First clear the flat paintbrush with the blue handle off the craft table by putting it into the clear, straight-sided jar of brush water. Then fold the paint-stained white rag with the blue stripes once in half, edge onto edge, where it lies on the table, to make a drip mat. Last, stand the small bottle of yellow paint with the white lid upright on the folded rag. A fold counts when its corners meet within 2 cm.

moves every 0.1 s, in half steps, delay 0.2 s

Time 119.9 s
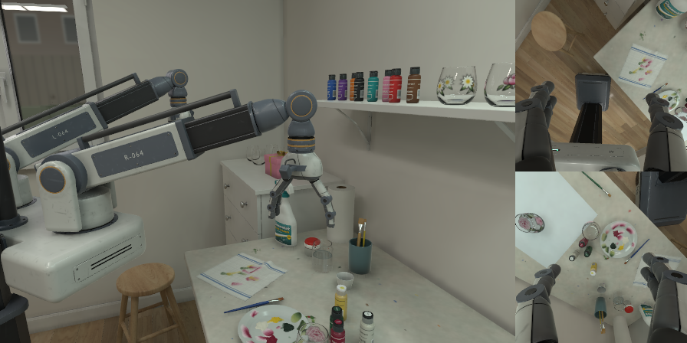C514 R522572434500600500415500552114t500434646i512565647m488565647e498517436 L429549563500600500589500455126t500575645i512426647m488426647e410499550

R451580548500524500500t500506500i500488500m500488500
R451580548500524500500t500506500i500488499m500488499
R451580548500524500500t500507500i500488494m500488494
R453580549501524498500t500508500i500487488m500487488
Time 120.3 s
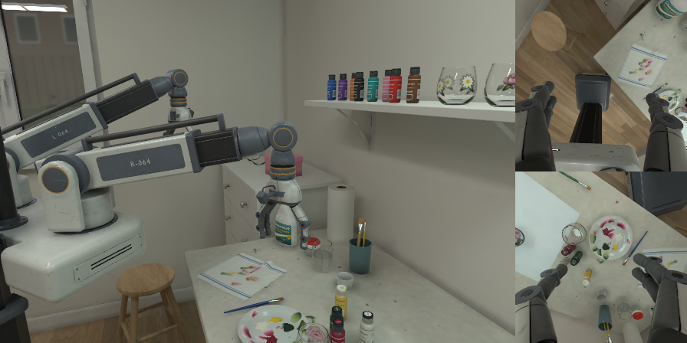C514 R512589444500600499424500566091t500443646i512551647m488551647e488532444 L429549563500600500589500455126t500575645i512426647m488426647e410499550

R453580549501522498500t500509499i500487486m500487486
R453582549502524501500t500509496i500489490m500489490
R463584551502524501500t500509492i500490495m500490495
R473584553500524500500t500510488i500491498m500491498
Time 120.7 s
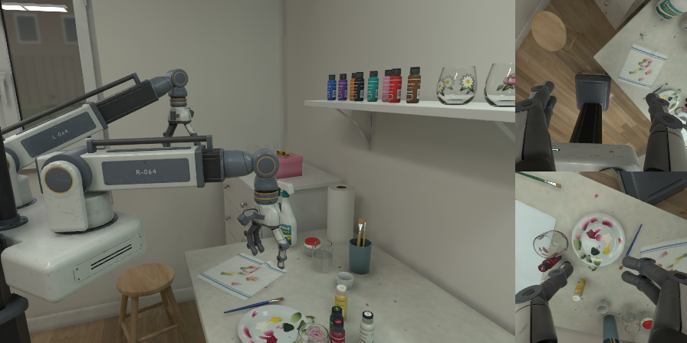C514 R503606453501600499437501577064t500452645i512534636m488534636e477545452 L429549563500600500589500455126t500575645i512426647m488426647e410499550

R474584554500524500500t500512488i500494500m500494500
R472584555500526500500t500510492i500495500m500495500
R468582554501524498500t500507496i500496500m500496500
R465578550501522498500t500505499
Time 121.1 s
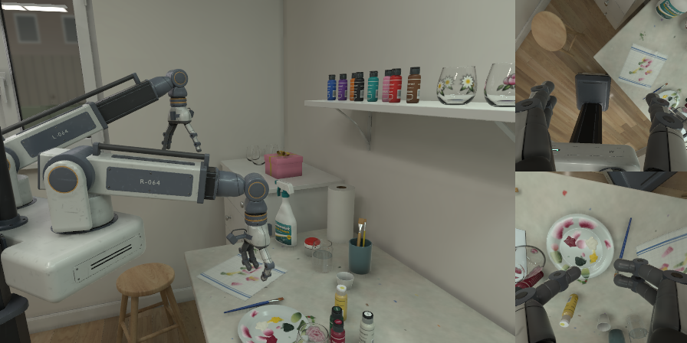C514 R496624464500600499451501587040t500466633i512523631m488523631e472559461 L429549563500600500589500455126t500575645i512426647m488426647e410499550

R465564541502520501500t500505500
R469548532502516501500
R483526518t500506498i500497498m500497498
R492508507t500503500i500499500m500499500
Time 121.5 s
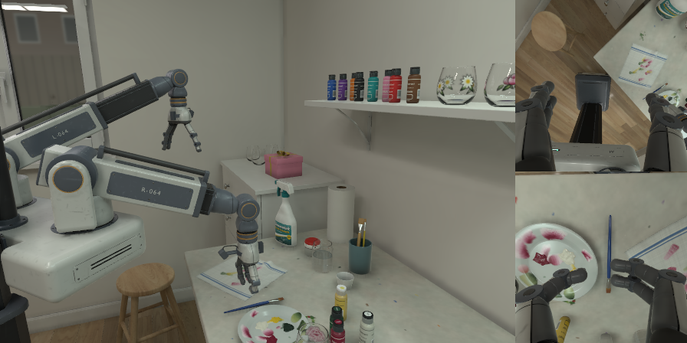C514 R490641475500600499466501594028t500474629i512519631m488519631e467572468 L429549563500600500589500455126t500575645i512426647m488426647e410499550

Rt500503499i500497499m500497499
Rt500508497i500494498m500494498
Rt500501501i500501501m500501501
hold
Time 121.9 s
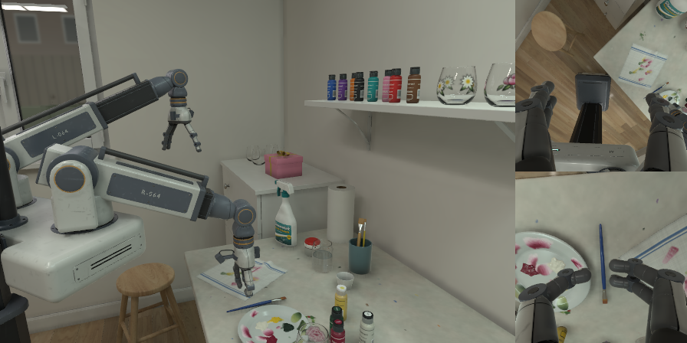C514 R488645477500600500469500595021t500479629i512518630m488518630e465575470 L429549563500600500589500455126t500575645i512426647m488426647e410499550

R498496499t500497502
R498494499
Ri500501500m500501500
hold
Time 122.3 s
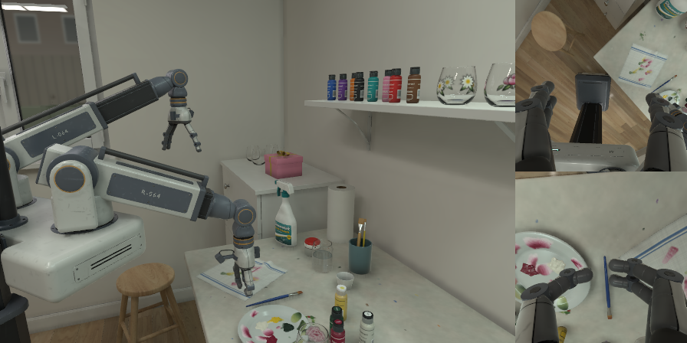C514 R488644477500600500469500595020t500480630i512518631m488518631e465575470 L429549563500600500589500455126t500575645i512426647m488426647e410499550

hold
R498498499
R511502505500496500500
R532510517500484500500
R554520530500474500500
R569526537500468500500
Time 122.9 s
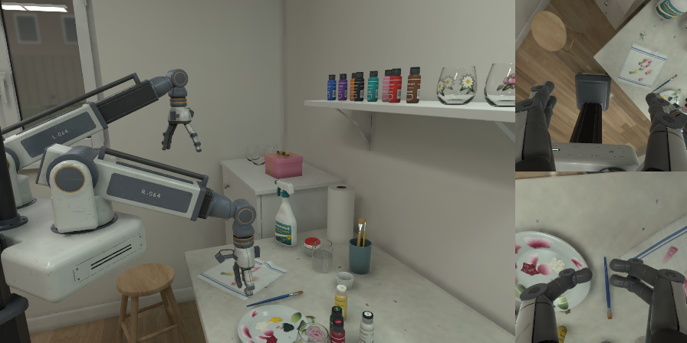C514 R488644477500600500468500595021t500480629i512519631m488519631e466575470 L429549563500600500589500455126t500575645i512426647m488426647e410499550

R568530534500472500500
R558534527501482498500
R539528516501492498500
R516514508
